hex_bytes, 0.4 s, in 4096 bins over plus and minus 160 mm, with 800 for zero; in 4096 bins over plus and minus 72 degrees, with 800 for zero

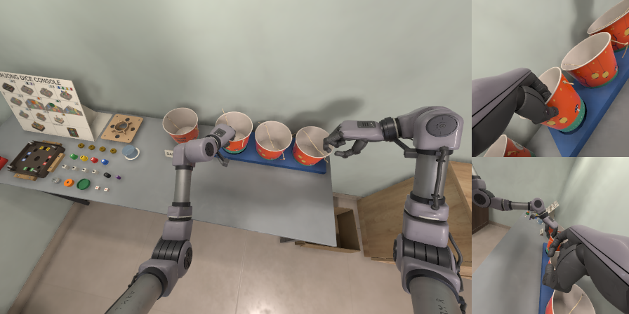R 301 490 276, -31 94 -14, -88 -23 42, 5, tips 16 32 108, 22 61 110, 5 43 74, -11 40 66, -27 37 59. L -27 642 415, 8 95 30, -53 30 -80, 0, tips 16 -37 124, 21 -51 125, 5 -51 124, -11 -47 122, -29 -51 110. Base. Head 0 62. Camera 1596, 0 88 47, 100 0 0

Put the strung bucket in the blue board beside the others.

800800800800800800F2B80080080080080080080080080080080080080080080080280A81C8027F7803FFF8008008008008008008008008008008008007FE810801800800800800800
